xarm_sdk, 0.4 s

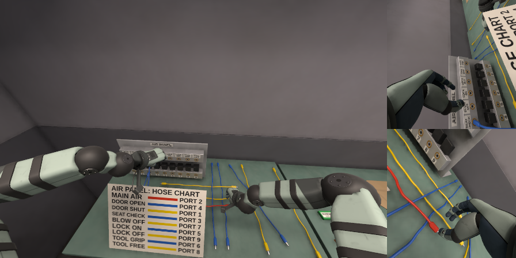R 500 -145 888, -1 0 -100, 99 12 -1, 27, tips 13 20 105, 20 58 106, 6 59 105, -8 34 55. L 500 199 1153, 46 19 -87, -64 75 -18, 16, tips 12 -19 104, 13 -60 106, 5 -36 62, -9 -34 55. Base. Camera 143 10 1593, 81 9 -58, 11 -99 0
right.set_servo_cartesian([500.2, -144.6, 888.0, -179.5, 0.2, 97.2])
right.set_gripper_position(280)
right.move_thumb(13.0, 19.5, 104.7)
right.move_index(20.0, 58.3, 105.6)
right.move_middle(5.7, 59.1, 105.1)
right.move_ring(-8.4, 34.2, 55.4)
left.set_servo_cartesian([499.8, 199.1, 1152.7, -168.5, 27.7, -134.1])
left.set_gripper_position(172)
left.move_thumb(12.0, -19.3, 104.2)
left.move_index(12.9, -60.0, 105.6)
left.move_middle(5.3, -36.4, 62.4)
left.move_ring(-8.8, -33.7, 55.0)
base.move(0.0, 0.0, 0.0)

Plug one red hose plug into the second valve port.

right.set_servo_cartesian([499.8, -144.9, 859.5, -179.7, 0.1, 97.3])
right.set_gripper_position(279)
right.move_thumb(12.9, 19.7, 104.7)
right.move_index(20.1, 58.2, 105.6)
right.move_middle(5.7, 59.9, 105.0)
right.move_ring(-8.4, 34.2, 55.5)
left.set_servo_cartesian([499.7, 199.4, 1152.6, -168.5, 27.6, -134.1])
left.set_gripper_position(171)
left.move_thumb(12.2, -20.0, 104.3)
left.move_index(12.8, -59.6, 105.5)
left.move_middle(5.2, -36.6, 62.3)
left.move_ring(-8.8, -33.6, 54.6)
base.move(0.0, 0.2, 0.0)
